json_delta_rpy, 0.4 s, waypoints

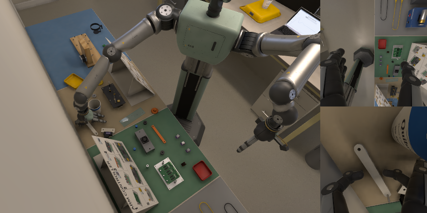R 598 -504 873, 0 0 -100, -66 75 0, 39, tips 0 -30 129, 23 98 133, 0 26 130, -23 103 129. L 559 363 1327, 0 0 -100, 77 -63 0, 126, tips 0 76 145, 23 -74 147, 0 -74 147, -23 -74 147. Base. Camera 1077 73 2160, -52 -14 -84, -38 92 8

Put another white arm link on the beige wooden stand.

{"right": {"position": {"x": 0.1, "y": 0.5, "z": -5.6}, "rotation": {"roll": -0.1, "pitch": -0.1, "yaw": 0.0}, "grip": 0.28, "thumb": {"thumb_x": 0.0, "thumb_y": 1.8, "thumb_z": 0.0}, "index": {"index_x": 0.0, "index_y": 4.0, "index_z": -4.0}, "middle": {"middle_x": 0.0, "middle_y": -0.3, "middle_z": -0.3}, "ring": {"ring_x": 0.0, "ring_y": 0.0, "ring_z": 0.2}}, "left": {"position": {"x": 0.2, "y": 0.2, "z": -0.1}}}
